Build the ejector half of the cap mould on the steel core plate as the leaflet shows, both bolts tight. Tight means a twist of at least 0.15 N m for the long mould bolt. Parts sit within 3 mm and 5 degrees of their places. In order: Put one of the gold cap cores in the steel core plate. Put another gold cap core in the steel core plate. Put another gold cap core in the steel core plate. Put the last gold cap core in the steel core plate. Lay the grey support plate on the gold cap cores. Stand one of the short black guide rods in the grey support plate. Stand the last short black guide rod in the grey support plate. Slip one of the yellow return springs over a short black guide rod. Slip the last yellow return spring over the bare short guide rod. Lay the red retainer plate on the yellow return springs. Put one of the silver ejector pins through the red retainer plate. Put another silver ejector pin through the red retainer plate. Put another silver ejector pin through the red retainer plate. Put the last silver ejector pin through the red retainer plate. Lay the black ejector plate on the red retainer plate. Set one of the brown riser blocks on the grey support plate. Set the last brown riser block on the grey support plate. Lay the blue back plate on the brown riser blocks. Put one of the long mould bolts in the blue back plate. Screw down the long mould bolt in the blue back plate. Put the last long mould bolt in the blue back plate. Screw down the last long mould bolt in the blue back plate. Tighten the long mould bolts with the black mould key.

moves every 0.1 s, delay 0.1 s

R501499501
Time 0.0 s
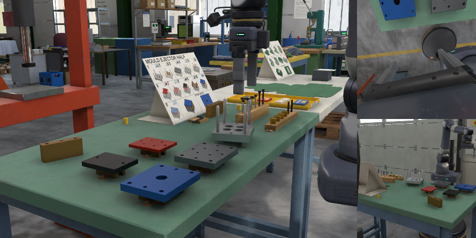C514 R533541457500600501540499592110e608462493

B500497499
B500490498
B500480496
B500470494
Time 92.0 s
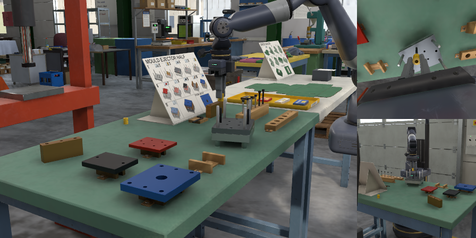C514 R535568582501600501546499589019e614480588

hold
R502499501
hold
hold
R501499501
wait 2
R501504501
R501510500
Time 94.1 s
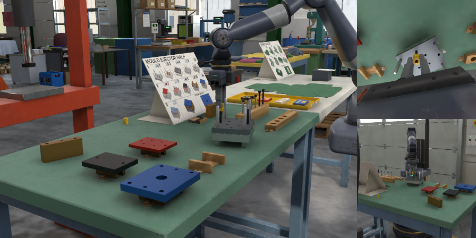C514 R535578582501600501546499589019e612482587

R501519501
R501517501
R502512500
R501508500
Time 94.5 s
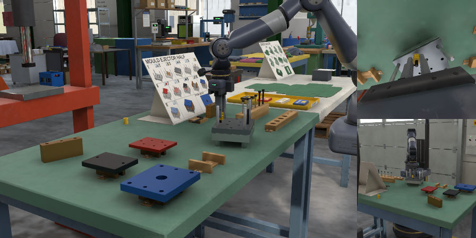C514 R535585582501600501546499589019e609485587

R501504500
R501501501
hold
hold
R501499500500500500514
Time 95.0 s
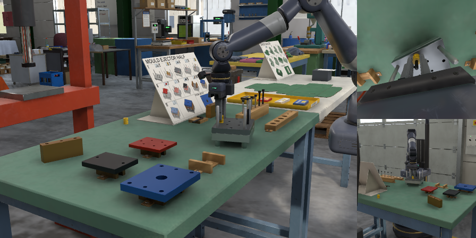C514 R535587582501600500546499589019e608486587

R501499500500500500511
hold
hold
R501494500
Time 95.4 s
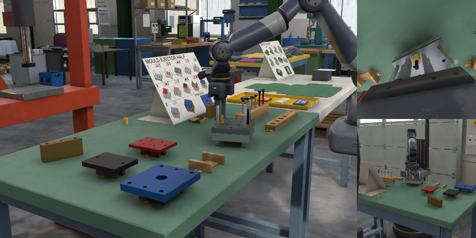C514 R535587582501600500546499589030e608486587

R501485501
R501472501
R501458501
R502457500
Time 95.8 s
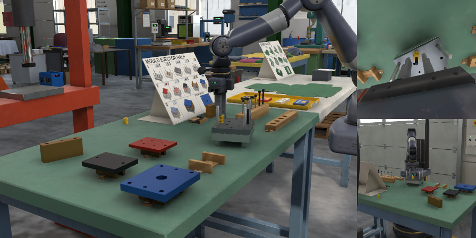C514 R535581582501600500546499589030e610484587

R502465500
R501479500
hold
R501498501
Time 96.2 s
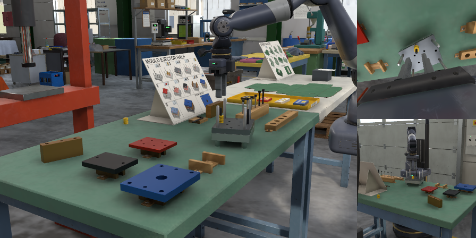C514 R535567582501600501546499589030e615480588

hold
hold
B501502500
B502509500
B505520499
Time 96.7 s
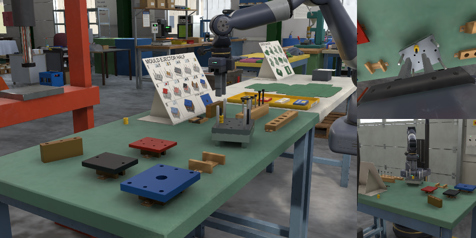C514 R535566582501600501546499589030e615480587

B508530499
B510539499
B512548499
B514555499
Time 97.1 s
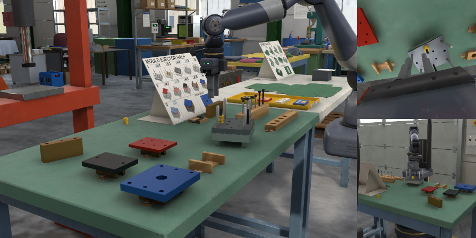C514 R526566574501600500547499588030e606480579

B515560498
B516563498
B517565498
B517567499
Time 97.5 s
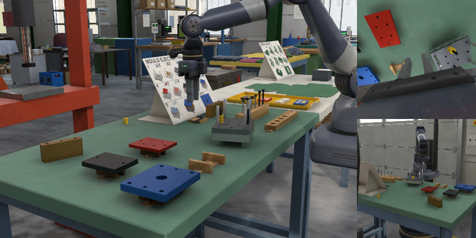C514 R507566556501600501547499588030e587480562

B516564499
B516561498
B514555498
B513550499
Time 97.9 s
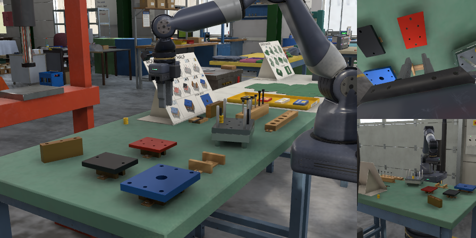C514 R486567537501600501547499588030e566480542

B511544499
B509535499
B506525499
B503513500
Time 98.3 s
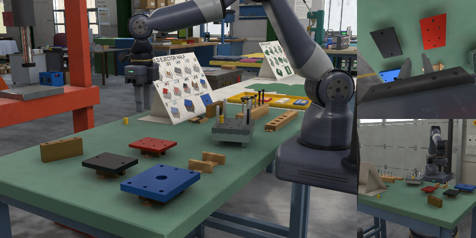C514 R471566524501600501548499588030e552480529

hold
hold
hold
hold
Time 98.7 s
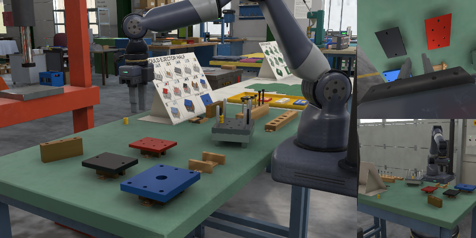C514 R469566522501600500548499588030e549480527

hold
hold
R499495507500501501500
R496492516501501502508
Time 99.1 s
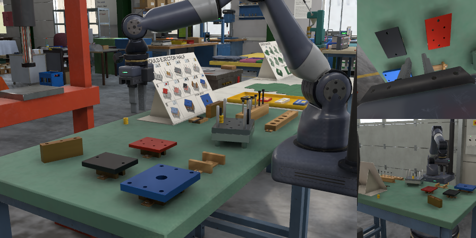C514 R469566522501600501548499588030e549480527

R492494531502502503500
R489499543502504505500
R488503550503505505500
R487505551503505505500
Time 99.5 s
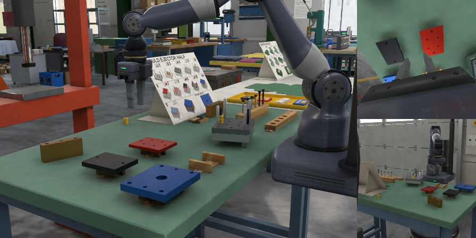C514 R466565534497600503551499586038e549480531

R487506551503504506500
R488506551504504506500
R488507551504504505500
R488508550504505505500
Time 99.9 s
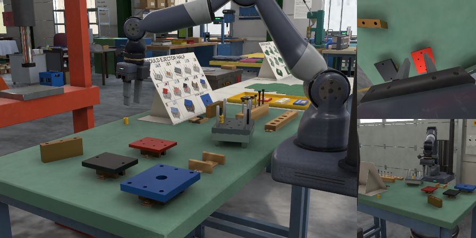C514 R460567556489599508557499582038e547482539

R489508550504505505500
R490508551504504505500
R490508551504504505500
R490508550504504505500
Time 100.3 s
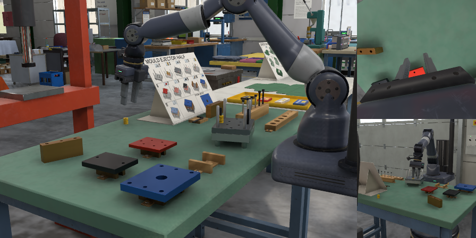C514 R455571578484598514562499578038e543487548

R490509550504504506500
R491509549504504505500
R491509550504504505500
R491510549504504505500
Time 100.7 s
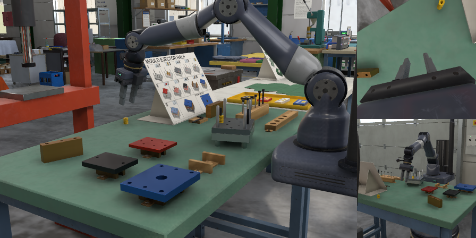C514 R451576601478595521567499574038e540495557

R492511550504504505500
R492511550504504505500
R492512550504505504500
R493514550505505504500
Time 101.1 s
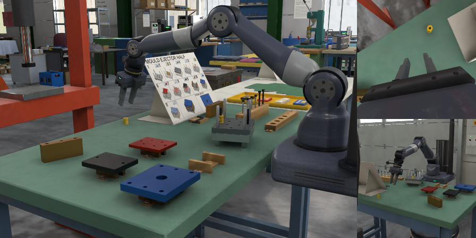C514 R447581622473592527571500570038e536505567

R493517547505504504500
R494519543504503504500
R497519530503502503500
R499515516502501502500
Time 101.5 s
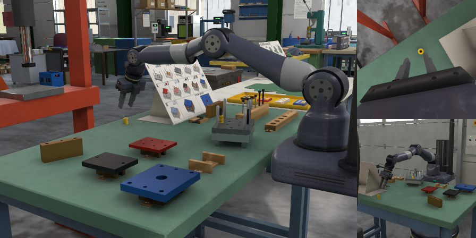C514 R445589643471589535575500566038e533523577

R500507506
hold
hold
hold
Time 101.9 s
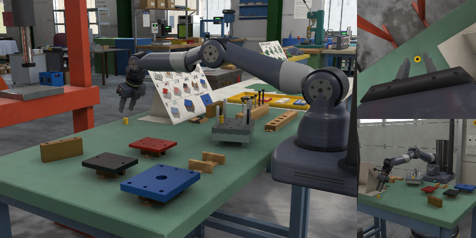C514 R444593647469588536576500565038e533529579

hold
R500499499
R500499498
hold
hold
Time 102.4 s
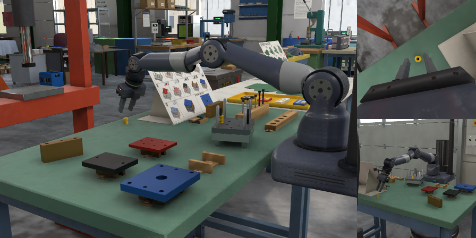C514 R444593647469588536576500565038e532529579

hold
R500506501
R500513502
R500518502
R501517501
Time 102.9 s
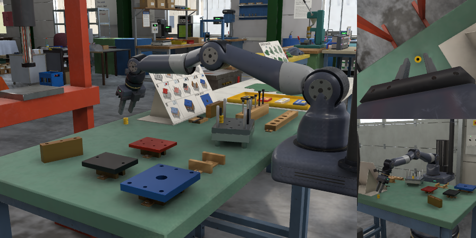C514 R444596647469588536576500565038e532531580

R501514500
R501509500
R501506499
R501504499
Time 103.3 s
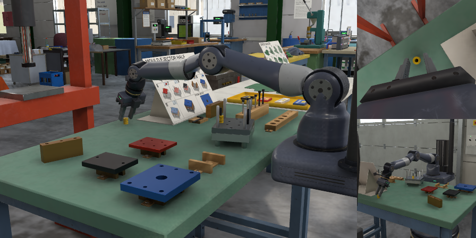C514 R444602648469588536576500565038e531535580

hold
R501501500
R501500500500500500474
hold
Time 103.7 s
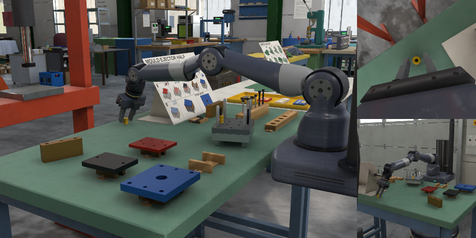C514 R444604647469588536576500565038e531535580

hold
hold
hold
hold
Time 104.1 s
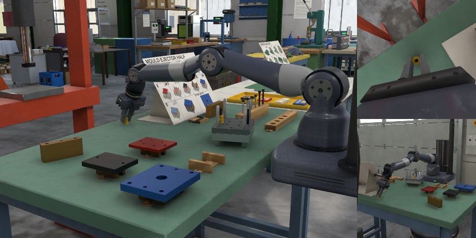C514 R444604647470588536576499565019e531536580

hold
R501496500
R501492500
R501485499
R501480499
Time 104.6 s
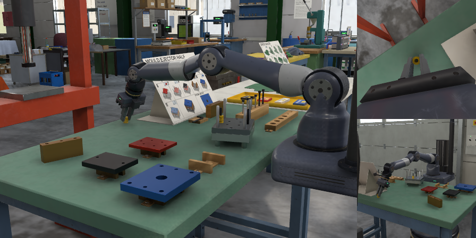C514 R444602648470588536576499565018e531535580

R502482500
R502486500
R501492500
hold
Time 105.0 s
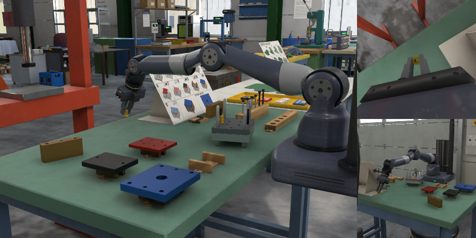C514 R444595647469588536576500565018e532532580

hold
hold
R506492497500502500500
R512484493500503500500
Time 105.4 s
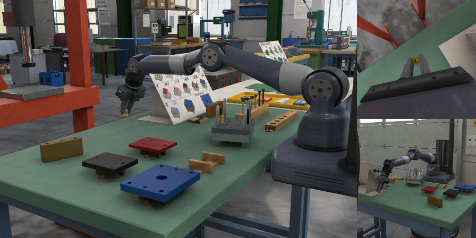C514 R444595647470588536576499565018e532532580

R523478487500505500500
R533480481500508500500
R541481476500510500500
R545483474500511500500
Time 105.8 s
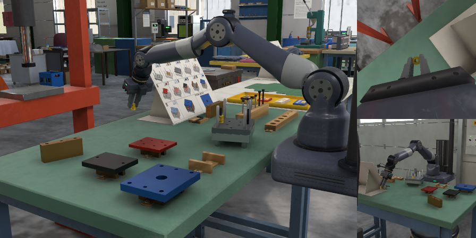C514 R454587641473588540582500557018e537512575

R546485473499511499500
R547486472499511499500
R547487473499511499500
R548488473500512499500
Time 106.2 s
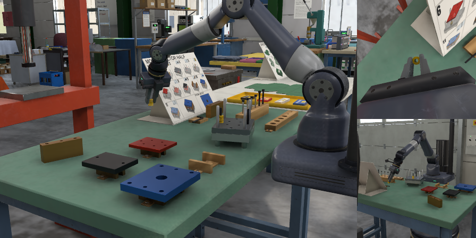C514 R473580629479588543590500543018e548490566

R547489472500512499500
R547489472499512499500
R548489472499512499500
R549490472500512499500
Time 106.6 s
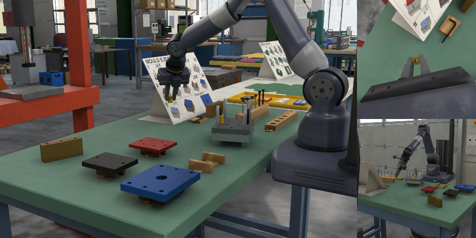C514 R493575617487588546596500527018e561477556

R549490471500512500500
R547490472499512500500
R547491473499512499500
R547491473500512499500
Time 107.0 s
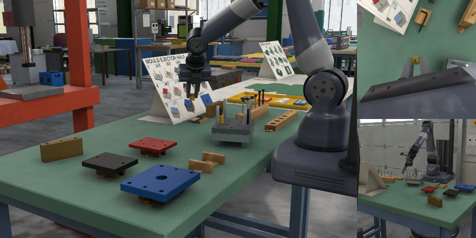C514 R513570604495588548600501510018e574467546

R547491472500512499500
R549492471499512499500
R548493472499512499500
R548493472500513499500
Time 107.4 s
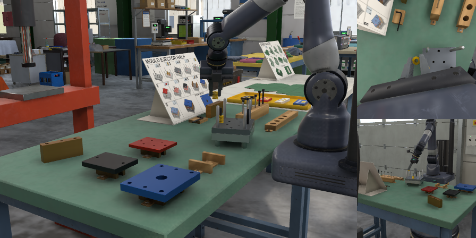C514 R533567592503588548600500493018e590462537

R548495472500512499500
R546498472499512499500
R538502477499510500500
R525505485500506500500
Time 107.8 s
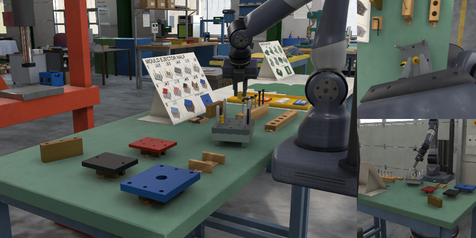C514 R553565579511588547597500475018e607460529

R512505493500504499500
R504503498
hold
hold
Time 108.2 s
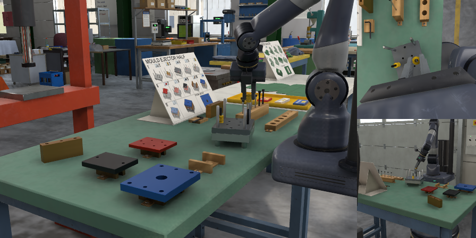C514 R558567576514588546596500471018e611460528

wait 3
R499500501
hold
R500500501
hold
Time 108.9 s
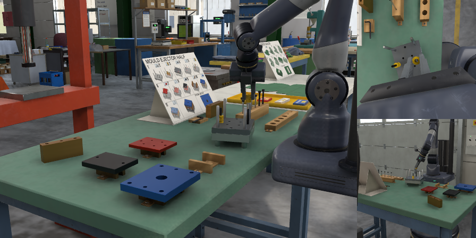C514 R557567576514588546596500471018e610460528

hold
R500505501
R501510501
R501512500
R501512500
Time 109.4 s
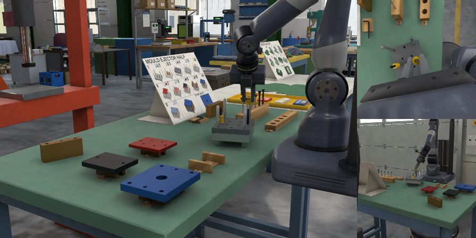C514 R558570576514588546596500471018e608460529

R500510501
R500507501
R500505500
R500505500
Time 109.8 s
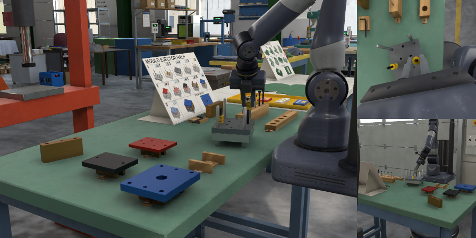C514 R557574576514588546596500471018e604460530

hold
hold
hold
R501506500
R501513500
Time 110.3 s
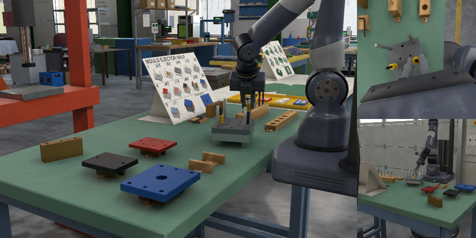C514 R557575576514588546596500471018e603460531

R500518501
R500520501
R501517500
R501513500
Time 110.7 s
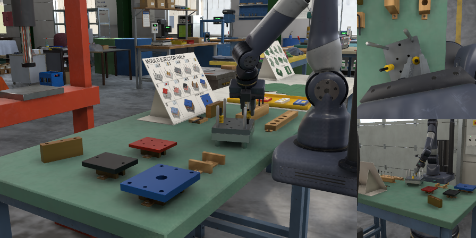C514 R557582576514588546596500471018e595461533

R500508500
R500505500
hold
R501501500
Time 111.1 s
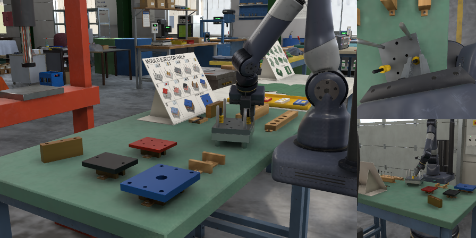C514 R557586576514588546596500471018e590462535

hold
hold
R501500500499500500515
R501500500499500500512
hold
